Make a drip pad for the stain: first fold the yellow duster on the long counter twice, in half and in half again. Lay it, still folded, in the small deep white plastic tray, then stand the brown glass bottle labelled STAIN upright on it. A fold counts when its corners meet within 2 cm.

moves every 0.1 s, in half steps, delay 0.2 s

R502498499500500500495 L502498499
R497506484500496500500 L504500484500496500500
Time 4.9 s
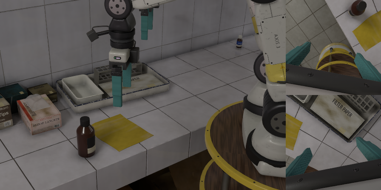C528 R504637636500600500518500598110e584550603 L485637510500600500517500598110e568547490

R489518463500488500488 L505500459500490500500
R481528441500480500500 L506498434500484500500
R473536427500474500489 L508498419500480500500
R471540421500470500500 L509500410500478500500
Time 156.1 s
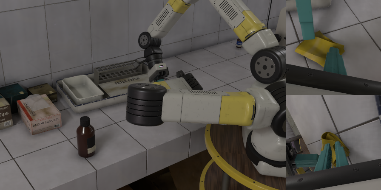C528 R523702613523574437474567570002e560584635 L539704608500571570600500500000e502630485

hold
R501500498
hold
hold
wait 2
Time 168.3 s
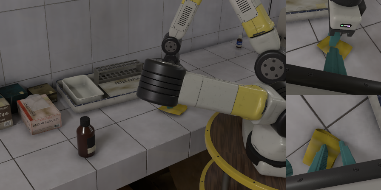C528 R527706615500600500479500598030e566559606 L529690597500571571600500500000e511606471

R501504498502500499494
R503502497
R503504495501500502490
R504504493
R504502491500500500490
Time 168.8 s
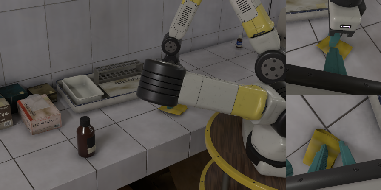C528 R527706615499600500479500598026e566559606 L529690597500571571600500500000e511606471

R504504493502500499494
R504504493
hold
hold
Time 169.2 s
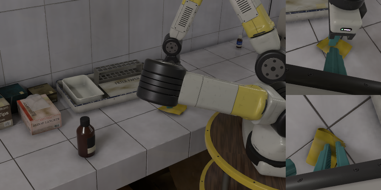C528 R527706614499600501479499598014e566559604 L529690597500571571600500500000e511606471

R504504499499500498494
R503504497
R505502494498500499495
R504504493
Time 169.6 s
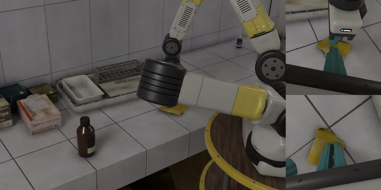C528 R528706613500600501479500598007e566559604 L529690597500571571600500500000e511606471

R504504493
hold
R503504495
hold
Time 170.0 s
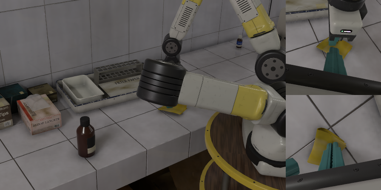C528 R528706612500600500479500598002e566559604 L529690597500571571600500500000e511606471

hold
R503502497500500500510
R504502499500500500507
R502504499500500500513
R501502504
R502502506500500500520
R500504506
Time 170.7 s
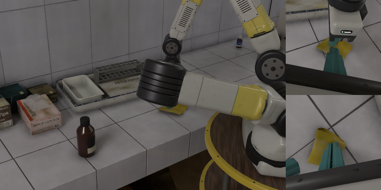C528 R528706612500600500479500598006e566559605 L529690597500571571600500500000e511606471

R500502508500500500520
R500502508
R502502506
R501504504
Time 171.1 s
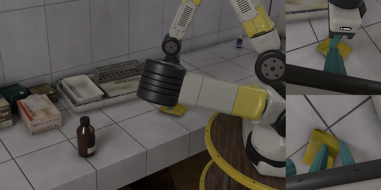C528 R527706614500600499479501598028e566559606 L529690597500571571600500500000e511606471

R501502504
R501502504
R501504502502500501503
R502502501
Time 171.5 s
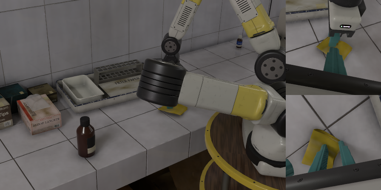C528 R527706615500600499479501598028e566559606 L529690597500571571600500500000e511606471

R502502501500500500500
hold
R502502499500500500503
R502502499502500499497
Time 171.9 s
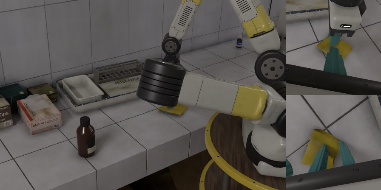C528 R527706615500600499479501598029e566559606 L529690597500571571600500500000e511606471

hold
hold
R502484499
R501470498500502500506
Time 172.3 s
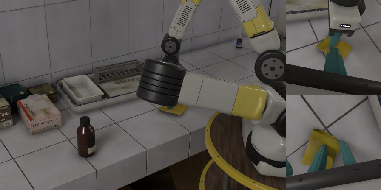C528 R527706615500600500479500598028e566559606 L529690597500571571600500500000e511606471

R503464495500508500500
R502464493501518502511
R504470493500526500500
R504474493500532500505
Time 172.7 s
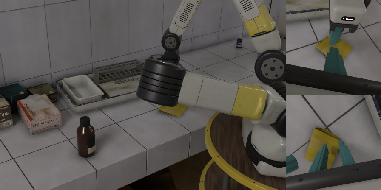C528 R527700615500600500483500599031e572555603 L529690597500571571600500500000e511606471

R502476491500536500500
R504474491500536500505
R504474491500536500500
R503474489500534500503
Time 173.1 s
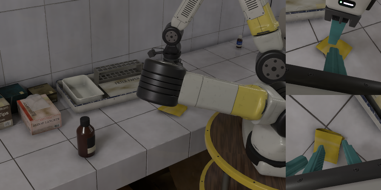C528 R528694613500600500508500600049e576552600 L529690597500571571600500500000e511606471

R504478491500532500500
R502480493500526500500
R501488496500514500500
R501496498
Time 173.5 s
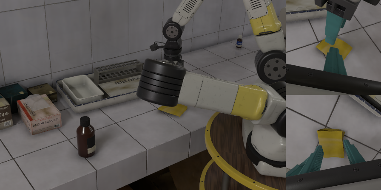C528 R528689611500600500533500594052e579550597 L529690597500571571600500500000e511606471

hold
hold
L500484479497492497510
L498468457494484493511
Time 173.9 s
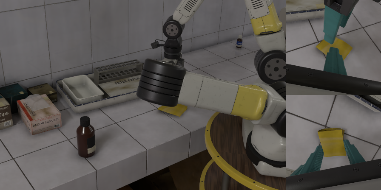C528 R528688611500600500537500593052e580550596 L529690597500571571600500500000e511606471

L498458442493476490500e546436458
L498452434490472488519e558428454
L493448425488470489500e578410453
R501500498500500500495 L491444419490470486507e596404451
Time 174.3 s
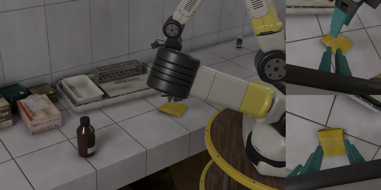C528 R528688611500600500537500593052e580550596 L528681586494575566598493517019e521593462

R501510489502502499500 L486446417490470486500e600424442
R500520479506504498488 L481450414490470488507e587458435
R500526473508504498500 L482458422490470486500e568482441
R500528471508504498480 L482464430490470486507
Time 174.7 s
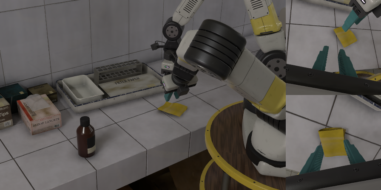C528 R528691609501600502538498592052e577551595 L525670567486581558591487540033e542576449

R500532473508506498500 L478466429488470487500
R502534477508506498497 L473466422488468487508
R501538481 L472464417490468486500
R501540489 L469464413488468487507
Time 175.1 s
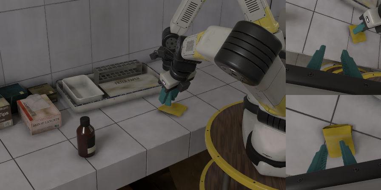C528 R527698603503600508542492591029e568553589 L520662551483587547577482561048e554575439

R503536497 L469464413487468485500e547498474
R502526501 L469464415488468487508e544494481
R502514501 L469464413488468487500e540492486
R502504499500500500497 L469464413488468487507e536488494
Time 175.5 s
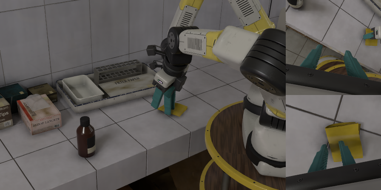C528 R527706601504600508542491590029e561558587 L513654532482592535558481579063e565575432

L470466417488468487500e528484502
L473470420488468487507e522482510
L472474423488470487500e516480512
L469474422488470487507e511482516
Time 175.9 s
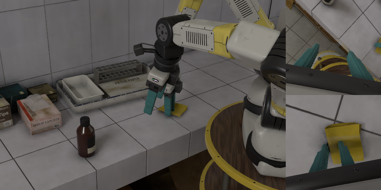C528 R527706601504600508542491590026e560558587 L506647514485596523535484592077e573573431

L467474414488470489500e506486513
L463476407488470489507e501488512
L462478405488470489500e492488515
L463482409488470487506e484490517
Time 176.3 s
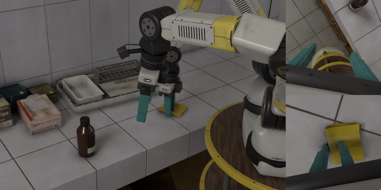C528 R527706601504600508542491590026e560558587 L497642492491599511509490599091e575570433

L465484416488472489500e478492519
L468486426489476491503e475496515
L477488440491480492500e474500512
L483492457494484493500
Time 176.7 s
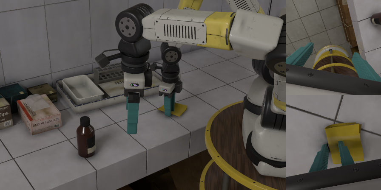C528 R527706601504600508542491590026e560558587 L490639476498600504490496599100e572568436

L491496477
L498498494498498501500
hold
hold
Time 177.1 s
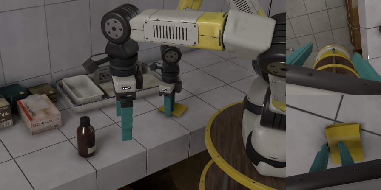C528 R527706601504600508542491590026e560558587 L487638470501600501483499599100e569569437

hold
hold
L504498505
hold
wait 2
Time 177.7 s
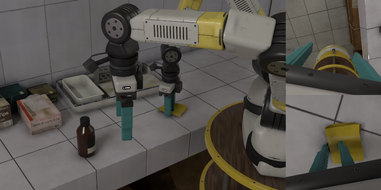C528 R527706601504600508542491590026e560558587 L488638470500600501483499599100e569568437

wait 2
R503502503498500501494
R504502505
R504500507500500500488 L502498501
R504500507
R504500507500500500483
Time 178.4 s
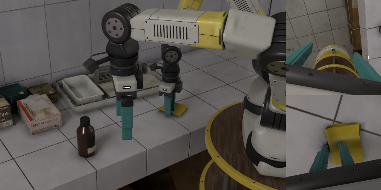C528 R528706602504600508542491590026e560558588 L488638470500600501483499599100e569568437

R506500507
R506502505500500500495
R504502505
hold
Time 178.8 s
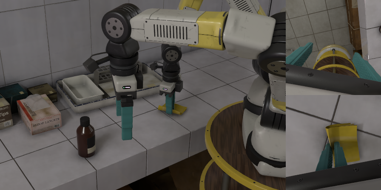C528 R528706603504600508542491590005e560558588 L488638470500600501483499599100e569568437

R503502503
R503502503
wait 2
R502480506499506504500
R499458513498512507500
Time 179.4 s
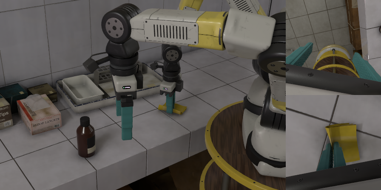C528 R528706604504600508542491590005e561558589 L488638470500600501483499599100e569568437

R499440517499518511500
R495426520499522513500
R488416522499524513500
R478414525499524513500
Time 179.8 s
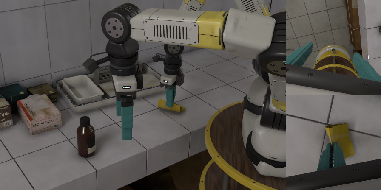C528 R528696606498600508551495586005e574551590 L488638470500600501483499599100e569568437

R465428525500526515500
R457446523500526515500
R457466517499528517500
R464482512499532519500
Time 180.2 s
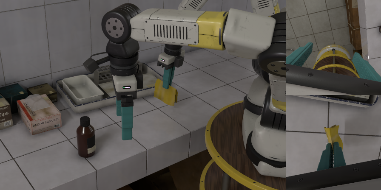C528 R522679611489599508567501574005e587546591 L488638470500600501483499599100e569568437

R463490511499532519500
R460492512499532519500
R451494512500532521500
R445496512500532521500
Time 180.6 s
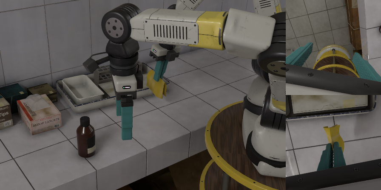C528 R512675614478597511582512557005e586546589 L488638470500600501483499599100e569568437

R444498514499532519500
R444498514499532519500
R444498514500532521500
R442496515500534521500
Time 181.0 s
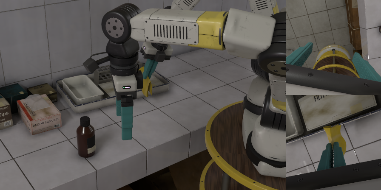C528 R500675617468593517590524535005e579548585 L488638470500600501483499599100e569568437

R444496514499534519500
R444496514501532518500
R444498514502532520500
R444498514500532521500
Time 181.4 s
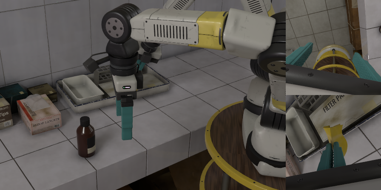C528 R485674620460587527592539509005e569552576 L488638470500600501483499599100e569568437

R444496516499532519500
R446496516499532519500
R446498516500532521500
R446498514502532520500
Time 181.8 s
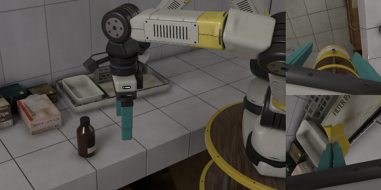C528 R474674623456582536586550489005e558559564 L488638470500600501483499599100e569568437

R446496516501532518500
R446496516499532519500
R446496516500532521500
R447496517500532521500
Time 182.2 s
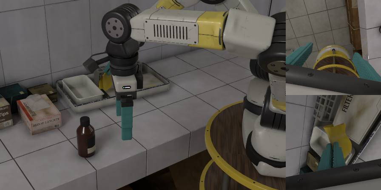C528 R461674626455576547572562469005e548570552 L487638470500600501483499599100e569568437

R448498515499532519500
R449498517499532519500
R450498514501532518500
R454498513501528518500e461582474
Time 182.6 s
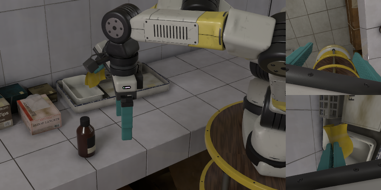C528 R447673630458569559550571451005e538586541 L487638470500600501483499599100e570568437

R462496511501524516500
R474496512499518513500
R487498506500510506500
hold
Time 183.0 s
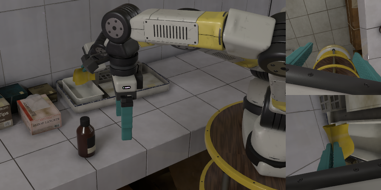C528 R439673632462565566534576444005e531600537 L487638470500600501483499599100e570568437

hold
hold
hold
hold
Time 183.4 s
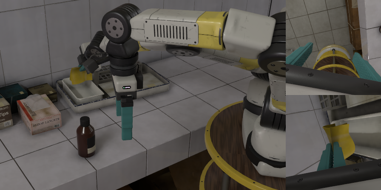C528 R438673632463564567531577444005e531601536 L488638470500600501483499599100e570568437

R503500503
R504500505
hold
hold
